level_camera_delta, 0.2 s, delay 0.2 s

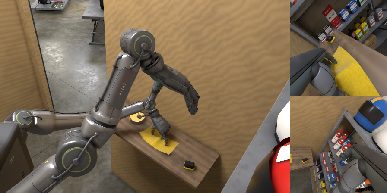R 104 451 574, 0 100 0, 100 0 10, 114, tips 18 -13 147, 25 124 148, 5 125 149, -15 125 145, -33 123 122. L 152 1064 1009, 6 100 7, -68 -1 74, 71, tips 18 4 148, 16 -117 149, 7 -52 88, -12 -48 79, -26 -47 71. Camera 1081, 3 59 81, 100 -6 0

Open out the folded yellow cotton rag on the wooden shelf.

R501500500 L499504500501501501475t500491502i502511502m500500494r500500495l502500495
